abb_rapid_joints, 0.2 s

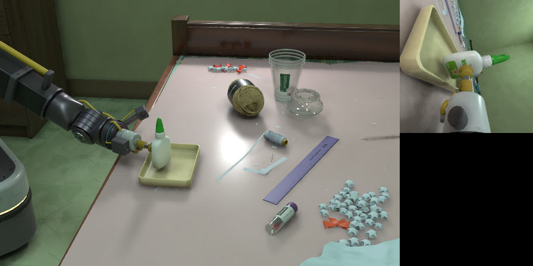R joints -34 64 93 64 -152 -29 65, 706 382 48, 94 34 -1, 1 0 100, 0. Torso joints 262. Camera 1550 -112 615, -71 51 -48, 60 80 -2
MoveAbsJ [-33.6,63.6,93.1,63.5,-151.5,-29.1,64.8], vmax, fine, tool0;
g_MoveTo 0.0;
Set_torso [262.5];

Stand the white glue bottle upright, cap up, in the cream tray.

MoveAbsJ [-33.6,63.5,93.4,63.8,-151.5,-29.2,64.8], vmax, fine, tool0;
